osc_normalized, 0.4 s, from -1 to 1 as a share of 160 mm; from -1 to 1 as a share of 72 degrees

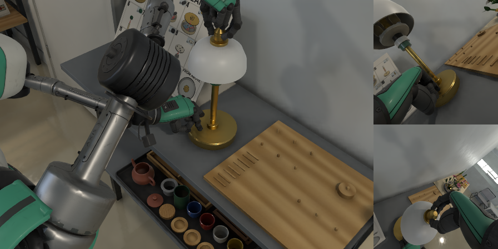R 612 -116 313, 2 -1 -100, 32 -95 2, 18, tips 14 30 124, 24 64 126, 6 61 125, -10 43 56, -22 42 51. L 573 -94 22, 46 -24 -86, -76 40 -52, 0, tips 21 -44 80, 17 -52 126, 6 -44 75, -10 -40 66, -23 -39 60. Base. Camera -13 -540 770, 55 45 -71, 64 -77 1

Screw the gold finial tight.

[0.007, -0.008, 0.002, -0.004, 0.008, 0.426, 0.51, -0.020, -0.059, 0.012, 0.004, 0.037, 0.006, -0.001, 0.039, 0.010, 0.001, -0.008, 0.000, 0.000, 0.000, 0.000, 0.000, 0.000, 0.000, 0.000, 0.000, 0.000, 1.00, 0.000, 0.000, 0.000, 0.000, 0.000, 0.000, 0.000, 0.000, 0.000, 0.000, 0.000, 0.000, 0.000, 0.000, 0.000, 0.000, 0.000, 0.000]
